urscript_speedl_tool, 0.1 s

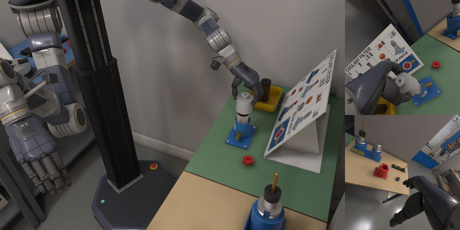R -311 508 457, 0 100 0, 65 0 -76, 96, tips 15 -12 123, 21 106 124, 4 106 125, -13 107 122, -28 104 102. L 220 656 884, 0 100 0, -88 0 47, 51, tips 15 -13 124, 24 -80 125, 6 -79 125, -10 -42 56, -22 -42 51. Base. Camera 838, -5 63 78, 100 7 0

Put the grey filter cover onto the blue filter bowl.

speedl(in_tool([0.000, 0.000, 0.000, 0.00, 0.00, 0.00]), a=5) # right
rq_move(0) # right
set_thumb([0.000, 0.000, 0.000]) # right
set_index([0.000, 0.000, 0.000]) # right
set_middle([0.000, 0.000, 0.000]) # right
set_ring([0.000, 0.000, 0.000]) # right
set_little([0.000, 0.000, 0.000]) # right
speedl(in_tool([0.001, 0.006, 0.015, 0.00, 0.00, 0.00]), a=5) # left
rq_move(160) # left
set_thumb([0.000, 0.000, 0.000]) # left
set_index([0.000, 0.000, 0.000]) # left
set_middle([0.000, 0.000, 0.000]) # left
set_ring([0.000, 0.000, 0.000]) # left
set_little([0.000, 0.000, 0.000]) # left
set_base([0.000, 0.000, 0.00])
